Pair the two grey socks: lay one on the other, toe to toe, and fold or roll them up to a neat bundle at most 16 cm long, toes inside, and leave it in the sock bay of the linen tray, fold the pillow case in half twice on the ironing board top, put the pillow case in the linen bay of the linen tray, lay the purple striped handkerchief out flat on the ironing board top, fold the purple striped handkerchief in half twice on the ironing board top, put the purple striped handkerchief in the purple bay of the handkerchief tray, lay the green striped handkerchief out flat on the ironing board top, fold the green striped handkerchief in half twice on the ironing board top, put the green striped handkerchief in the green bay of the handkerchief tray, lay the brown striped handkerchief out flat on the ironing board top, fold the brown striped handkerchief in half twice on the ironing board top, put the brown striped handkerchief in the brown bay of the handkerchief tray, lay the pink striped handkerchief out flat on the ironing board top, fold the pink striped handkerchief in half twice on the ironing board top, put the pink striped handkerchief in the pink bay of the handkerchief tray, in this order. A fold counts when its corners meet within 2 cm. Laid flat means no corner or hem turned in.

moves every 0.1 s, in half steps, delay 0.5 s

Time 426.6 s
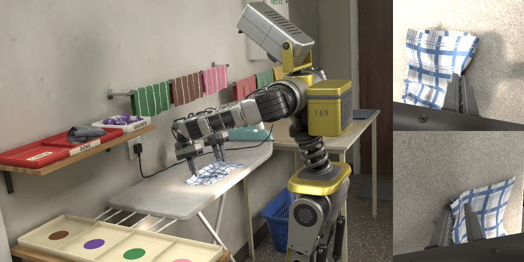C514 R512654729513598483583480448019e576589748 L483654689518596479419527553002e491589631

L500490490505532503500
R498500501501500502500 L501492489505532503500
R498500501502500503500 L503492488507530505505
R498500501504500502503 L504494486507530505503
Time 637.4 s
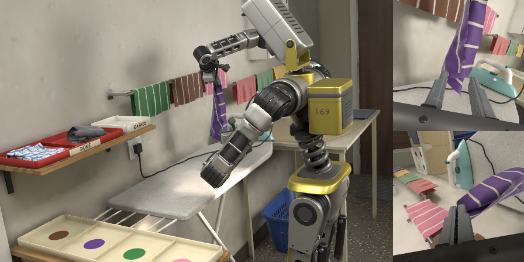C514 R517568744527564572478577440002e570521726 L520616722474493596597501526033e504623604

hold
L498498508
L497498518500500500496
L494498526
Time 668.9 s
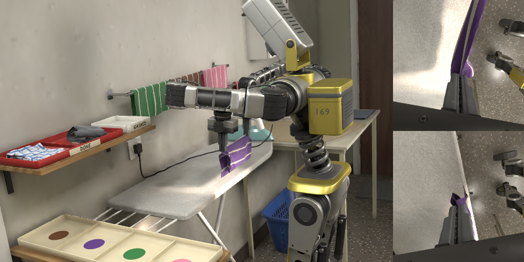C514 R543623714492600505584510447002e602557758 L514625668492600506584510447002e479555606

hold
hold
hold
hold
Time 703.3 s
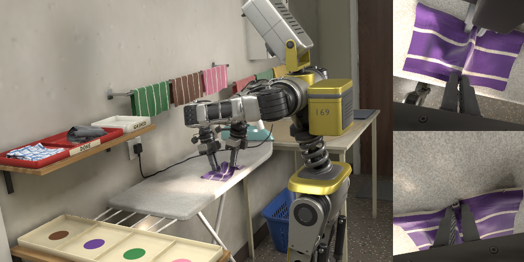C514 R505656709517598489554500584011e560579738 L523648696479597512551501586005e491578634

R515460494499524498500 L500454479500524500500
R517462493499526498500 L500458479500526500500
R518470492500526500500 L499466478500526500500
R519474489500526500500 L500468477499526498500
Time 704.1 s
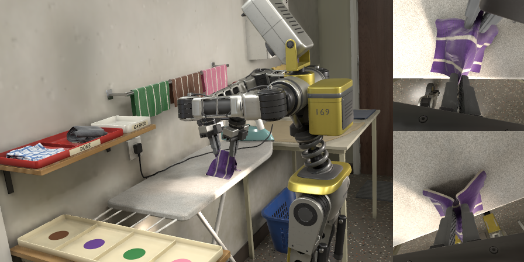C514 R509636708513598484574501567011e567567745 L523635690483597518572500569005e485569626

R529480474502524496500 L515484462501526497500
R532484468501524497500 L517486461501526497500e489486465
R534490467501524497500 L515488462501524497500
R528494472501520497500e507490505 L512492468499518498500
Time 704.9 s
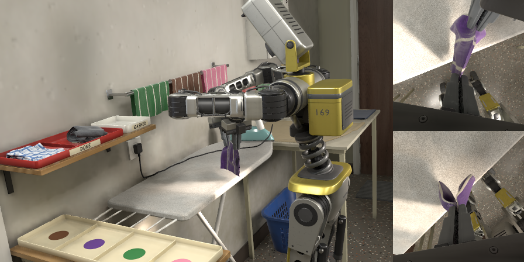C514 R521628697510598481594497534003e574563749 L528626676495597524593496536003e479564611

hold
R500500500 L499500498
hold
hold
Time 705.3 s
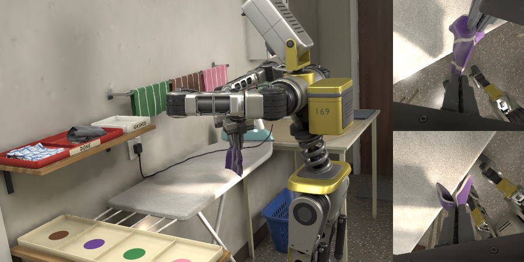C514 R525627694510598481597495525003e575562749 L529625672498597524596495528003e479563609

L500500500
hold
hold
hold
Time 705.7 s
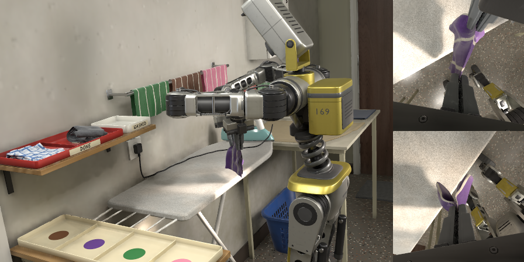C514 R525627694510598481597495526003e575562749 L529625672498597524596495528003e479563609

R510500501 L510504501502500499500
R518502503501500497500 L518510503502500496500
R518510503500500493500 L516518504501500495500
R512518500503500489500 L510526501501500490500
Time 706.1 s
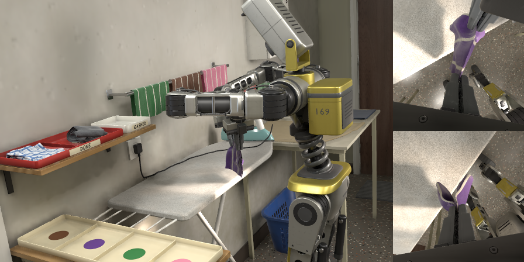C514 R525627694510598481597495526003e575562749 L529625672498597524596495528003e479563609

R495522496503500489500 L495528496503500489500
R478518494503500489500 L480522493503500489500
R468512493502500492500 L470512492502500492500
R464506493501500495500 L465506490501500495500
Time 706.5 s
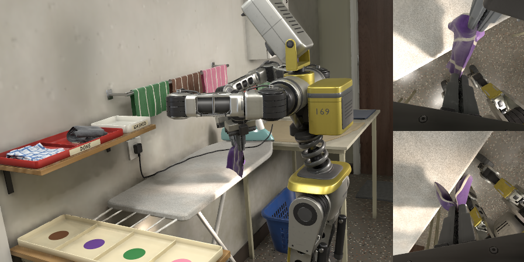C514 R528628694513597481596493526003e576562750 L532627672500597525596492528003e479565610

R463504491501500497500 L463506491501500495500
R462504490501500497500 L460506491
R462506490502500496500 L460508491501500497500
R462510490502500496500 L463512491500500496500
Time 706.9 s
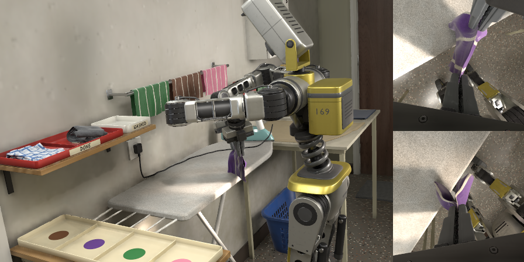C514 R524632693520596483595484525003e569564746 L528632671508596527595484528003e477570602

R463518491501500497500 L465518490500500496500
R464522493501500497500e471510470 L468522488501500497500
R466524494501500497500 L472524491501500497500
R468524493 L473526493501500497500
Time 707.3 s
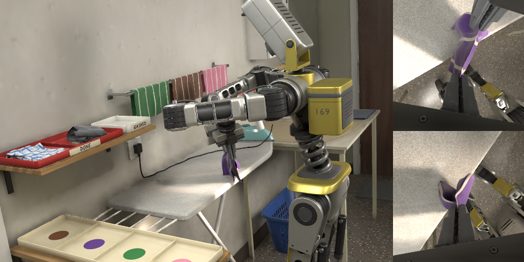C514 R516633691523596484595481525003e561566740 L520633669511595528594481528003e477571593

R471526494501500497500 L471526494501500497500
R472528495 L474528494501500497500
R474528494501500497500 L475528496501500497500
R474526494501500497500 L475528496501500497500
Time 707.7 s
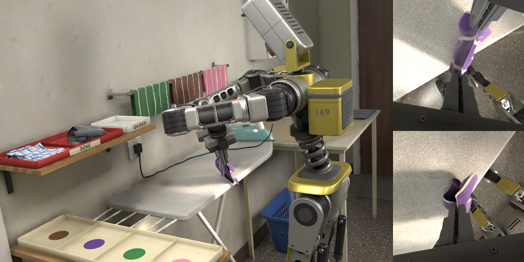C514 R508637689526595484594478525003e555569733 L513638667513595528593478528003e477574586

R473528493501500497500 L474530494501500497500
R473528493 L473530493501500497500
R473530493502500496500 L471528494501500495500
R472528495501500495500 L472524495501500495500
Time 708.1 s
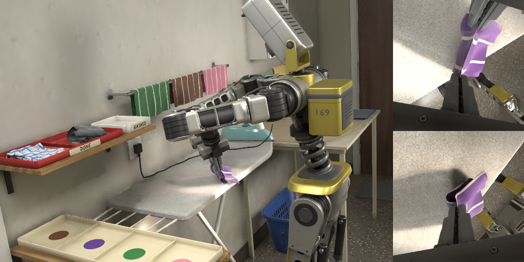C514 R502643688528595485594476525003e549574726 L506644666516595529593476528003e477577583

R476520495 L477518497501500497500e502502496
R485512497502500499500 L485512497501500497500
R493508500 L493508500
hold
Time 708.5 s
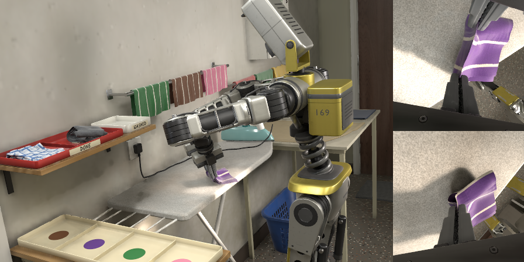C514 R496650686531594485593473525003e545579716 L500650665519594529592473528003e478580580

L500498500
hold
hold
hold
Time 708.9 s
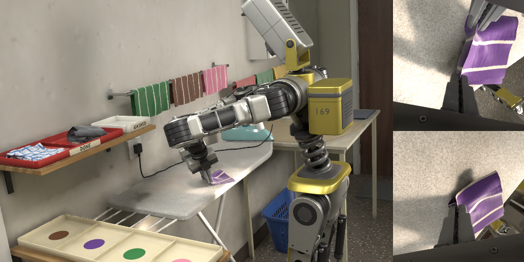C514 R492653686533593486592471525003e542582707 L497653664520593530591471528003e479580579

R509492499 L509494499
R518484499 L519486501499502503500
R525476499499502503500 L526478501
R530472499499502505500 L531472501498500504500
R532470500499500505500e522468554 L532468500498500504500
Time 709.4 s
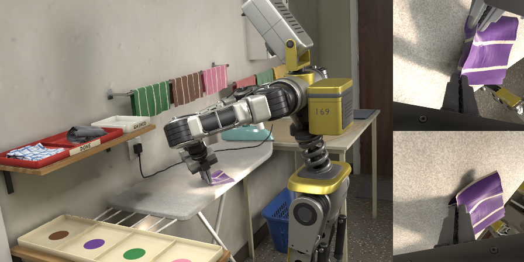C514 R492653686533594486593471525003e542582707 L497653664520593530592471528003e479580579

R533470502498500504500 L533468502498502504500
R533468504498500504500 L532466503499502505500e496480514
R529464506499500505500 L527464503499500505500
R526464506499500505500 L527466503499500505500
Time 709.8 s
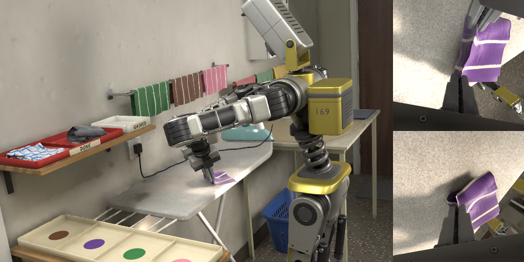C514 R496649685531594486593473524003e546578718 L501650664519594529592473528003e478578580

R524464505499500505500 L526464506499500505500
R525464507499500505500 L526464508499500505500
R527464510499500505500 L527466507499502505500
R531468510499500505500 L530470508499502505500
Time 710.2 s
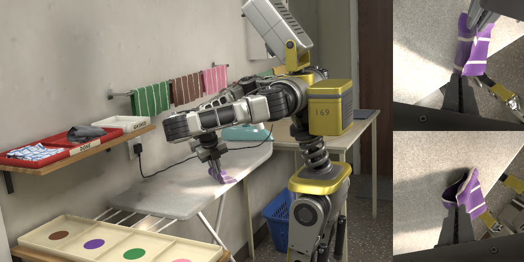C514 R503642686527595485594477525003e551571728 L508642665515595528593477527003e477575583

R535472508499500505500 L535474510499500505500
R539480508498500504500 L538480510499500505500
R542488508498500504500 L543486510499500505500e502482547
R542492508500500504500 L543490510499500505500
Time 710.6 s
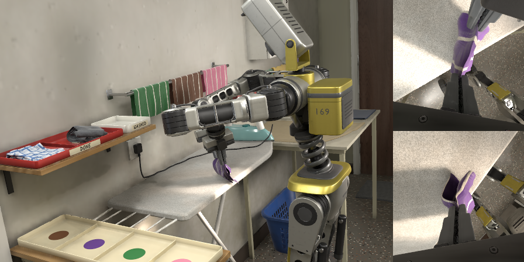C514 R509634687522596484595482525003e557566736 L514634666511596527594481528003e477571587

R542494508500500504500 L542494508
R542498508 L542496508499500503500
R540502509498500501500e533494521 L540498509
R527516507500500496500 L526514506501502497500
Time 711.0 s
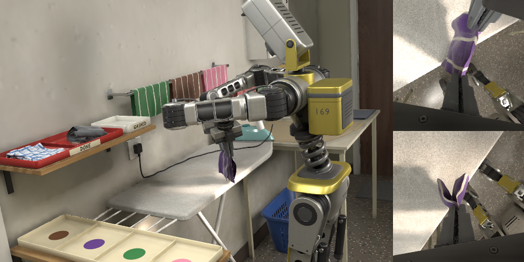C514 R517629689518597483596487525003e565563743 L522629668507596526595486528003e477567597

R508528502501500490500 L509530499504502491500
R481526495503500489500 L483526494503500489500
R461514492502500492500 L461514492502500492500
R456506491501500495500 L456508491501500495500
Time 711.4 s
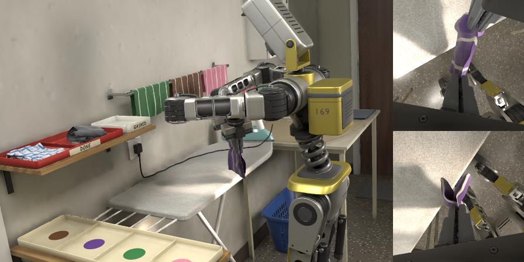C514 R526628691515597482596490525003e573562748 L531627670503597525595489528003e478566607

R457504490501500495500 L457508490500500496500
R460510491 L460510491500500496500
R459518493501500497500 L464514493
R461522492501500497500 L465520492501500497500
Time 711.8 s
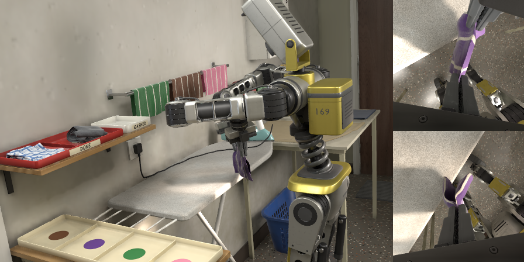C514 R526632691521596483596484524003e568565745 L531632670509596527595483528003e477571601

R465524492501500497500 L465526490501500497500
R469528490501500497500 L465530490502500496500
R469530490501500497500e471514466 L467532491502500496500
R470534492501500497500 L469532490501500497500
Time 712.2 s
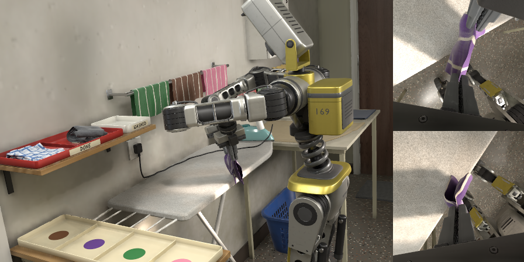C514 R517634689524596484595480524003e560567738 L521634668513595527594480528003e477572592

R473536493501500497500 L469532490500500496500
R473536493501500497500 L470534492
R469536495502500496500 L471536494501500497500
R466534494502500496500 L470534496502500496500e503508489
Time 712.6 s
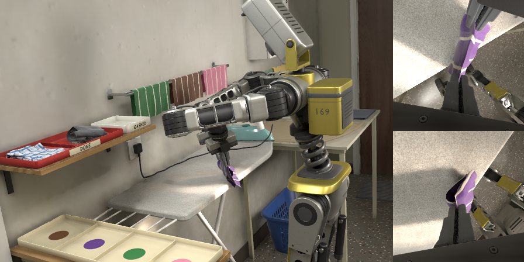C514 R509640687527595484594477524003e553571731 L514640666515595528593477528003e477575585

R468530493502500496500 L472532495501500495500
R475522496501500497500 L476524495501500495500
R483516498501500497500 L484514496
L492506498
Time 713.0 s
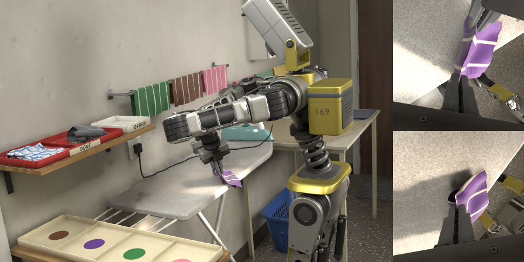C514 R502648685530594485594474524003e548577722 L507648664517594528593475527003e478579581

hold
R498504501
hold
hold
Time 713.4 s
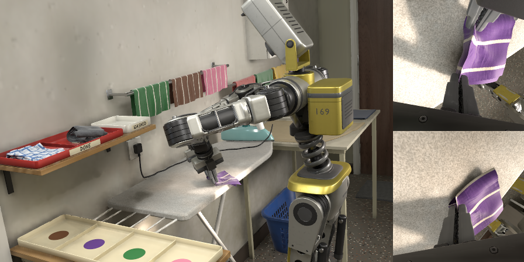C514 R496654684533593486593471524003e544581712 L501654663521593530592471527003e479580579

R493502500 L495500499499500498500
R486500496 L489498497
R481500495502500499500 L482498497500500496500
R479498496502500496500 L480498498500500493500
R483498498502500496500 L483498498500500493500
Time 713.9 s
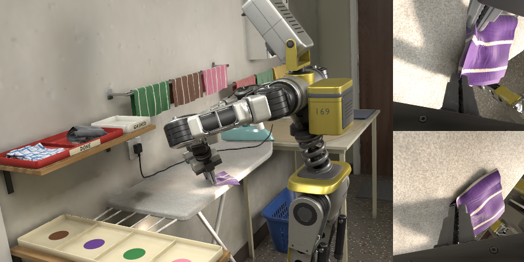C514 R496654684534593486592470524004e543582711 L501654663521593530592471527003e479580579

R490500499501500497513 L487498498501500495514
R495500499 L493500500501500497513
R497500499
hold
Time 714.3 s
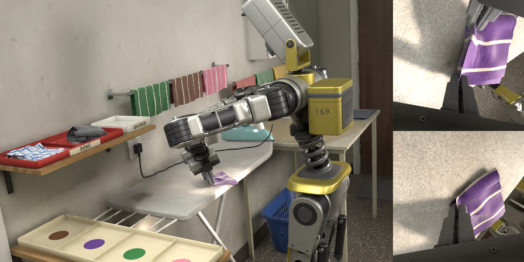C514 R493654684535593487592469524003e541583704 L498654662523593529591468527003e479580578

hold
hold
hold
hold
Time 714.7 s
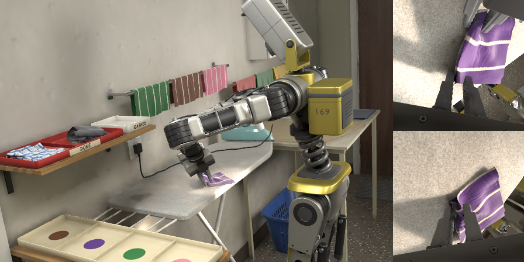C514 R491654683537592487591467524016e540584698 L496654662526592530590465527016e479580577

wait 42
R500500500499500498512 L500500500500500500512
R500498500 L500498500
hold
hold
hold
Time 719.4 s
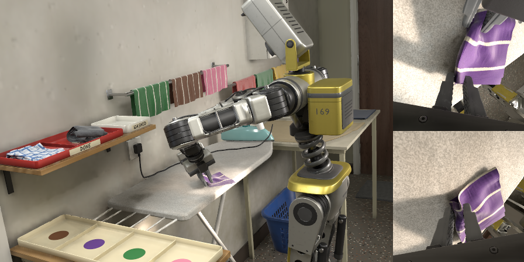C514 R491654683536592487591467524016e540584698 L496654662526592530590465527016e479580577

R500496500 L499498498
R500496500500500500505 L499496498
R500498500 L500496500500500500505
hold
R500500500500500500497 L500500500500500500497
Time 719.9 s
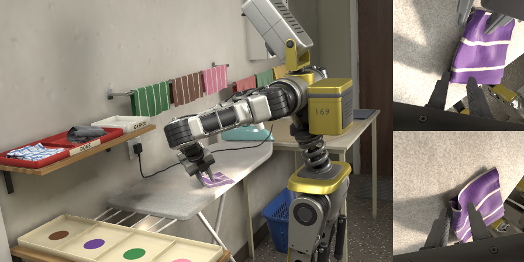C514 R491653683537592487591467524028e540584697 L496653662526592530590465527028e479580577

hold
hold
hold
hold
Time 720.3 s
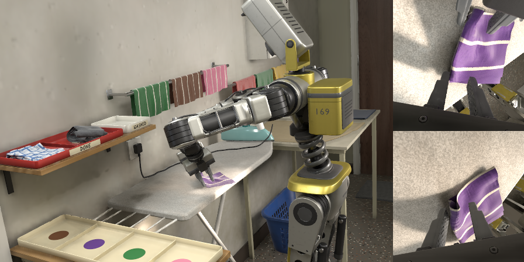C514 R491653683537592487591467524033e540583697 L495653662526592530590465527033e479580577

R500478500 L500486500
R499460498501500502503 L501470497501500502500
R500458500 L501468497504504507500
R503466501501500502496 L501474497505508513500
R501478502502500503500 L500484500506512519500
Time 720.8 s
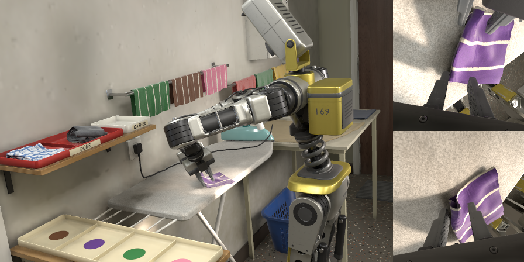C514 R491653683537592487591467524030e540583697 L495653662526592530590465527030e479580577

R501492502503502505500e506482527 L504496502509516525500
R504498502502502508500 L507502500510518526500e500492493
R505498504502502508496 L510502497511518528500
R506496503502502508500 L511500498511516528500
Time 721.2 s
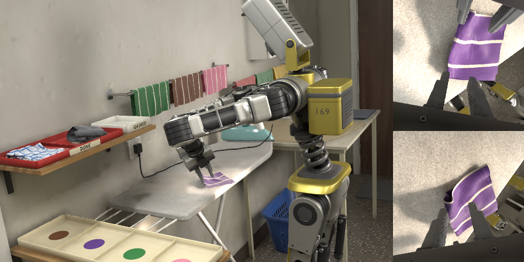C514 R491645683536592487592467524033e540578704 L496647661523592531592468525030e479577575

R509500504503500505500 L512502497510516526500
R507498505503500505500 L513498499510518526500
R509498504501502506496 L515498498510518526500
R509498504501502506500 L517498497511516528500
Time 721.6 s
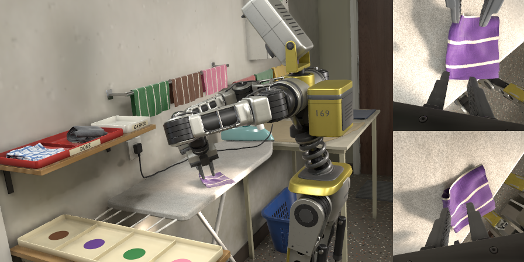C514 R491643684531594489593472522022e542574710 L496646662510593536598485511030e479575573

R508498502504502507500 L519500496511516528500
R510498501504502507500 L519500494511518528500
R510498501501502506496 L518500494511518528500
R508498502501502506500 L516500495510518526500
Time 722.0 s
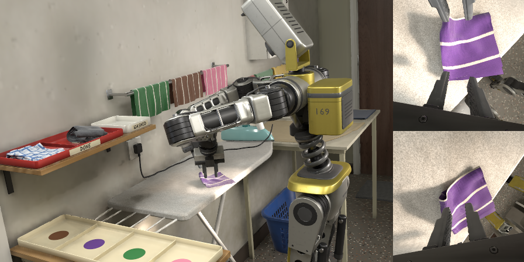C514 R493643685527596491595476521018e544572716 L500646661496590543600506498030e480577571

R507500500502500508500 L516500495510516526504
R508500498504500507500 L516500495511516528500e507518492
R510500497504502507495 L516502495511518528500
R510502497502502508500 L517502493511518528500
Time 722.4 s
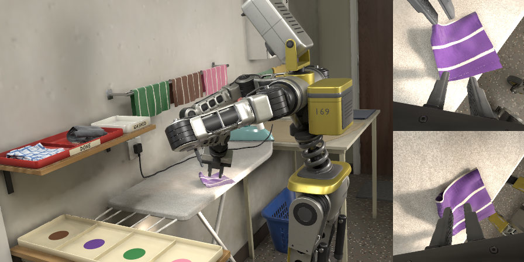C514 R495642685521597493596480519014e546570721 L504646660484584552595527486030e481581569

R511504498502502508500 L520502491511516528500
R511504496504502507500 L520504491510516526500
R513504495504502507500 L520508491510518526500
R515504494502502508500 L520510491511518528500
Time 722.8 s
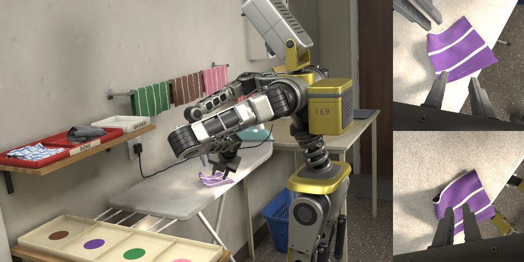C514 R497642685516599495597485518009e548568724 L507646659474574562585548477034e483586567

R515504494502500508497 L520512491513518527500
R517504493504500507500 L522512490511518528500e512518489
R517504493503502505495 L522510490511516528504
R517506493501502506500 L521512493513516527500e518524487
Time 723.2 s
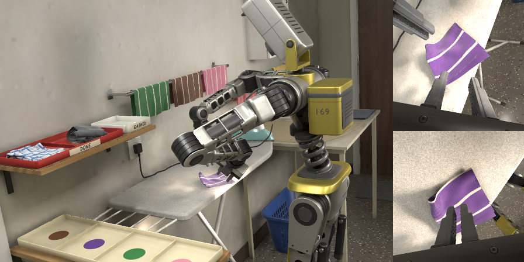C514 R500643684510599497598491516009e550566727 L512647657469563571569566472034e486591563

R518506494502502508500 L520514495510518526497e522524483
R520506491 L519514496510518526500
R523508487 L518516499511518528500
R524512486 L519518501511518528500
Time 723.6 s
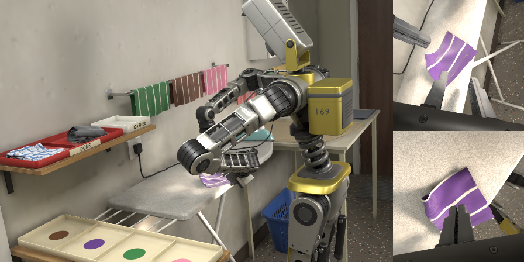C514 R503644683504600499599496515000e552565729 L516649655467549581549582470036e489596561

R526514485 L517518502510516526500e513522502
R523512487 L515516503509512520500
R516508491 L513510502505508513500e511514498
R507504496 L507504500501504506500
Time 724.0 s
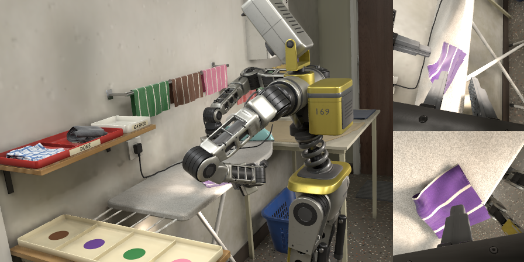C514 R507645681500600501599500514000e553565731 L521652654470535589527592473035e493601559

L502502499501502502500
hold
hold
hold
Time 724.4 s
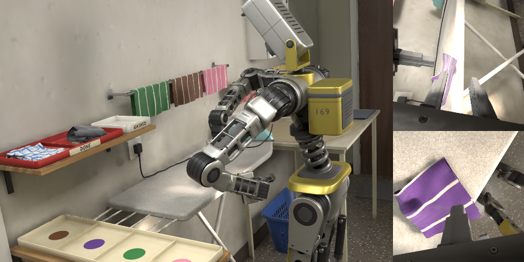C514 R512648678500600500599500514000e553566731 L524656654475523594508597478035e496605559

R500504500
R499510498
R499512498
R500512500
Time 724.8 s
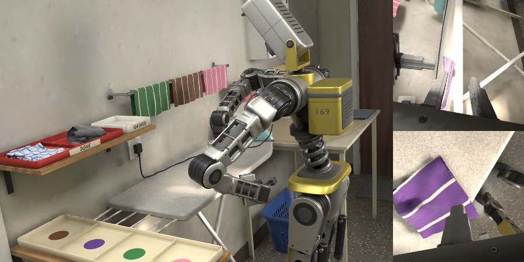C514 R513648677500600500599500514000e553566731 L525657654476522594506597478035e496605559

R500512500
R500512500
R498510501
R498510501
R500510500
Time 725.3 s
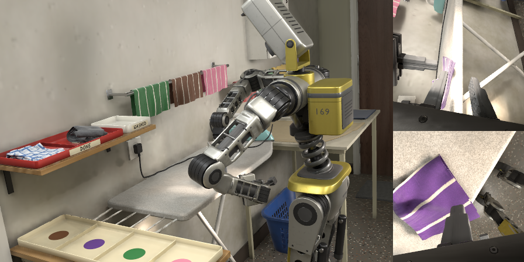C514 R513650677500600500599500514000e552567730 L525657654476522594506597478035e496605559

R502512499
R500512500
R500510500
R498508501
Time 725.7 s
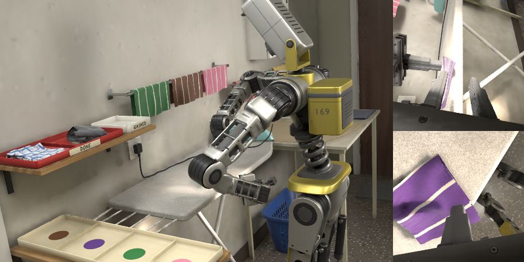C514 R513653677500600500599500514000e552569730 L525657654476522594506597478035e496605559

R498506501
R498506501
R500508500
hold
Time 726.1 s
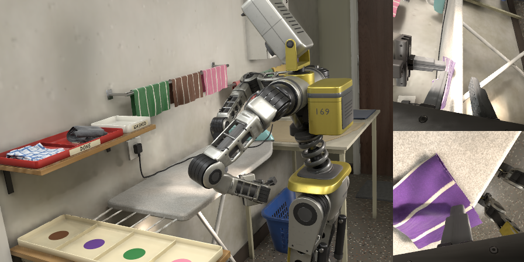C514 R513655677500600500599500514000e552570730 L525657654476522594506597478035e496605559

R500500500
R500498500
hold
hold
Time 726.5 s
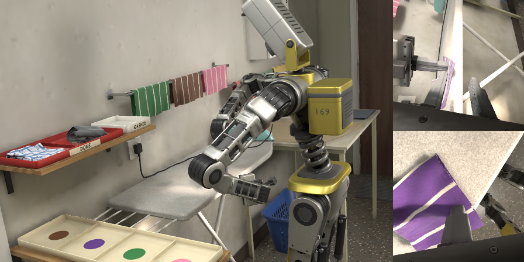C514 R512657677500600500599500514000e552571729 L525657654476522594506597478035e496605559

hold
hold
hold
R500498500
hold
